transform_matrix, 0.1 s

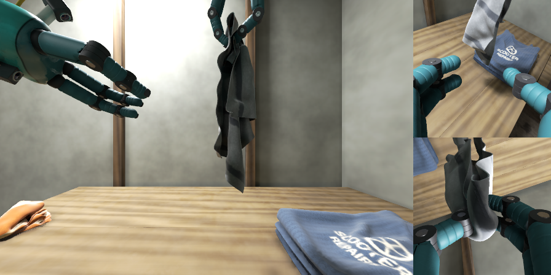R 479 -52 1312, 42 7 -91, 22 96 18, 0, tips 0 -5 141, 12 9 145, -12 8 145. L 403 109 1172, 50 -79 -36, -80 -58 15, 45, tips 0 32 145, 12 -31 147, -12 -30 147. Base. Head 0 0. Camera 198 0 1114, 100 0 0, 0 -100 0
right matrix: -0.882 0.222 0.416 0.479 0.275 0.959 0.070 -0.052 -0.383 0.176 -0.907 1.312; gripper: 0.000; thumb: 0.000 -0.005 0.141; index: 0.012 0.009 0.145; middle: -0.012 0.008 0.145
left matrix: 0.328 -0.803 0.498 0.403 -0.218 -0.577 -0.787 0.109 0.919 0.149 -0.365 1.172; gripper: 0.045; thumb: 0.000 0.032 0.145; index: 0.012 -0.031 0.147; middle: -0.012 -0.030 0.147
base: 0.000 0.000 0.000
head: -0.001 0.001

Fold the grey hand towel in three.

right matrix: -0.882 0.222 0.416 0.479 0.274 0.959 0.070 -0.052 -0.384 0.176 -0.907 1.312; thumb: 0.000 0.016 0.128; index: 0.012 -0.012 0.134; middle: -0.012 -0.010 0.135
left matrix: 0.239 -0.856 0.459 0.400 -0.183 -0.504 -0.844 0.101 0.954 0.117 -0.277 1.170; middle: -0.012 -0.030 0.146
head: -0.003 0.002
